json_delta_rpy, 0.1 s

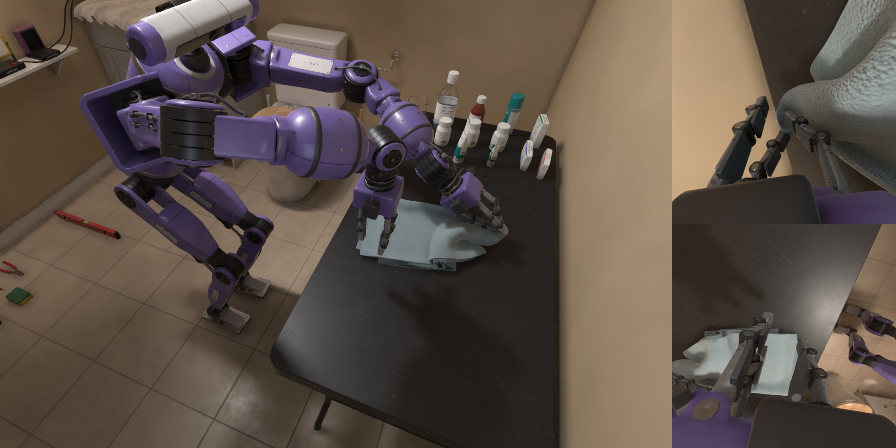R 666 -143 163, 0 0 -100, -100 0 0, 44. L 945 92 78, 82 0 -58, -58 0 -82, 36. Camera 811 -735 833, -26 64 -72, 93 38 0

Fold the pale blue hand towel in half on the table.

{"right": {"position": {"x": 0.0, "y": 0.1, "z": 0.0}}, "left": {"position": {"x": 2.4, "y": 0.3, "z": 4.2}, "grip": 0.60}}
